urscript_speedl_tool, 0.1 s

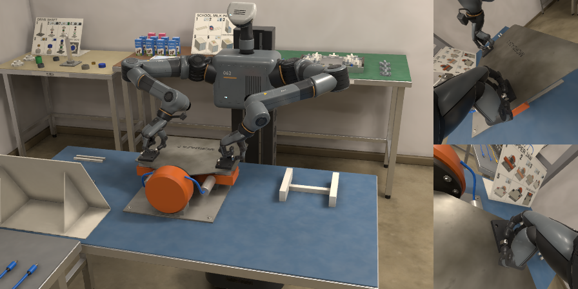R -272 865 1848, -1 100 2, -86 0 -51, 10, tips 16 26 108, 25 61 109, 6 44 65, -13 43 58. L 33 869 1762, 1 100 -1, 97 -1 -25, 9, tips 16 -27 107, 25 -62 109, 6 -45 64, -13 -42 58. Base. Camera 990, -1 41 91, 100 3 0

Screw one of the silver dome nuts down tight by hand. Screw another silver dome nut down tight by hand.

speedl(in_tool([0.005, 0.003, 0.000, 0.00, 0.03, -0.88]), a=5) # right
rq_move(227) # right
set_thumb([0.003, 0.019, -0.002]) # right
set_index([0.000, 0.000, 0.000]) # right
set_middle([0.000, -0.009, 0.017]) # right
set_ring([0.001, -0.006, 0.016]) # right
speedl(in_tool([-0.006, 0.002, -0.001, -0.01, -0.02, -1.16]), a=5) # left
rq_move(230) # left
set_thumb([0.007, -0.013, -0.001]) # left
set_index([0.000, 0.000, 0.000]) # left
set_middle([0.000, 0.005, 0.017]) # left
set_ring([0.001, 0.010, 0.016]) # left
set_base([0.000, 0.000, 0.00])
